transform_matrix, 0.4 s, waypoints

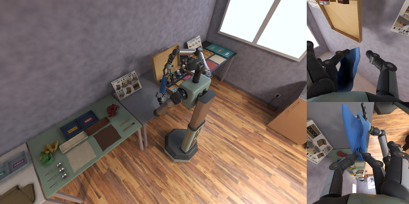R 520 -58 472, -1 42 -91, -100 -1 0, 0, tips 0 -7 145, 23 78 145, 0 6 148, -23 78 145. L 542 5 161, 80 -55 24, 56 83 0, 39, tips 0 30 145, 23 -101 130, 0 -27 146, -23 -100 132. Base. Camera -470 998 1618, 49 -42 -76, -66 -75 -1
right matrix: 0.014 -1.000 -0.005 0.520 -0.908 -0.014 0.419 -0.058 -0.419 -0.001 -0.908 0.472; gripper: 0.000; thumb: 0.000 -0.007 0.145; index: 0.023 0.078 0.145; middle: 0.000 0.006 0.148; ring: -0.023 0.078 0.145
left matrix: 0.203 0.565 0.800 0.542 -0.135 0.825 -0.548 0.005 -0.970 0.003 0.244 0.161; gripper: 0.039; thumb: 0.000 0.030 0.145; index: 0.023 -0.101 0.130; middle: 0.000 -0.027 0.146; ring: -0.023 -0.100 0.132
base: 0.000 0.000 0.000

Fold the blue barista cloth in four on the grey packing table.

right matrix: 0.013 -1.000 -0.005 0.520 -0.908 -0.014 0.419 -0.058 -0.419 -0.001 -0.908 0.472; thumb: 0.000 0.015 0.132; middle: 0.000 -0.028 0.125
left matrix: 0.202 0.565 0.800 0.550 -0.135 0.825 -0.548 0.001 -0.970 0.003 0.243 0.164; gripper: 0.040; index: 0.023 -0.103 0.129; middle: 0.000 -0.028 0.147; ring: -0.023 -0.103 0.129
